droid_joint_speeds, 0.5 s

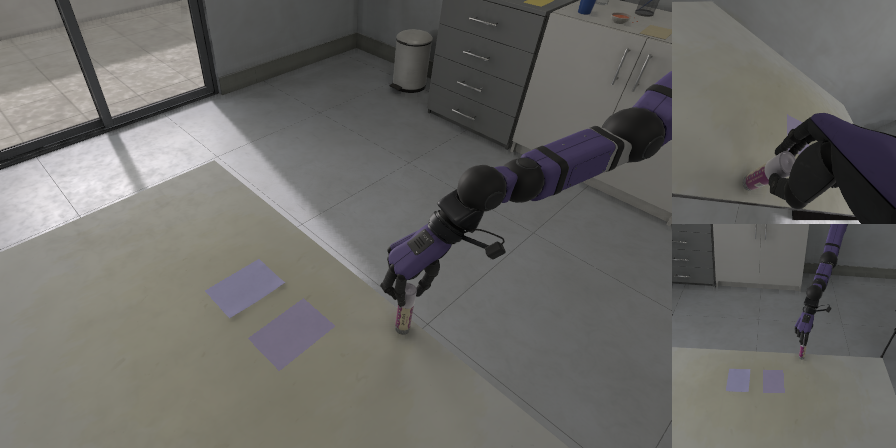R joints 49 52 41 4 -55 -2, 502 -575 113, 0 -2 -100, 62 -78 2, 24, tips 15 27 121, 24 65 123, 6 67 122, -8 29 64, -17 31 56. Torso joints 241. Base. Camera 1056 -554 771, -71 -20 -67, -28 96 0

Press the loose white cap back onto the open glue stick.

[0.00, 0.02, -0.02, -0.01, 0.00, 0.01, 0.90, 0.001, 0.006, -0.001, 0.000, -0.005, -0.001, 0.000, -0.004, 0.000, 0.000, 0.000, 0.000, 0.000, 0.000, 0.000, 0.000, 0.000, 0.000, 0.000]
